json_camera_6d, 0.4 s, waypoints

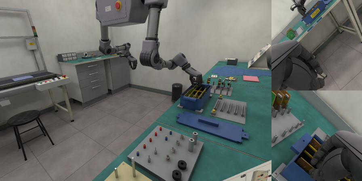R 431 -37 973, 11 95 28, 84 6 -54, 7, tips 15 35 124, 21 57 125, 5 58 125, -11 40 66, -27 38 59. L -28 -240 1470, 16 93 33, -68 -14 72, 8, tips 15 -35 124, 21 -58 125, 5 -58 125, -11 -40 66, -27 -38 59. Base. Camera 427, -6 -93 -36
{"right": {"position": [0.431, -0.037, 0.973], "rotation": [0.529, -0.298, 0.795, 0.842, 0.062, -0.537], "gripper": 0.007, "thumb": [0.015, 0.035, 0.124], "index": [0.021, 0.057, 0.125], "middle": [0.005, 0.058, 0.125], "ring": [-0.011, 0.040, 0.066], "little": [-0.027, 0.038, 0.059]}, "left": {"position": [-0.028, -0.240, 1.470], "rotation": [-0.715, 0.342, -0.609, -0.680, -0.139, 0.720], "gripper": 0.008, "thumb": [0.015, -0.035, 0.124], "index": [0.021, -0.058, 0.125], "middle": [0.005, -0.058, 0.125], "ring": [-0.011, -0.040, 0.066], "little": [-0.027, -0.038, 0.059]}, "base": [0.000, 0.000, 0.000]}

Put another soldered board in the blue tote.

{"right": {"position": [0.422, -0.047, 0.961], "rotation": [0.528, -0.303, 0.793, 0.842, 0.066, -0.536], "gripper": 0.014, "thumb": [0.014, 0.029, 0.126], "index": [0.021, 0.057, 0.125], "middle": [0.005, 0.058, 0.125], "ring": [-0.011, 0.040, 0.066], "little": [-0.027, 0.038, 0.059]}, "left": {"position": [-0.029, -0.241, 1.471], "rotation": [-0.715, 0.342, -0.609, -0.680, -0.140, 0.720], "gripper": 0.008, "thumb": [0.015, -0.036, 0.124], "index": [0.021, -0.059, 0.125], "middle": [0.005, -0.058, 0.125], "ring": [-0.011, -0.040, 0.066], "little": [-0.028, -0.038, 0.059]}, "base": [0.000, 0.000, 0.000]}
